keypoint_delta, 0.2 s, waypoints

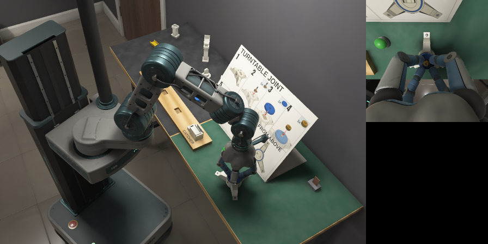R 182 1080 695, 0 100 0, -28 0 -96, 23, tips 0 -21 157, 21 0 157, 0 21 157, -21 0 157. Base. Camera 1959, 0 76 65, 100 0 0

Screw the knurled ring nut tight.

R500500500478500505522500495t500500500i500500500m500501500r499500500 B500500500
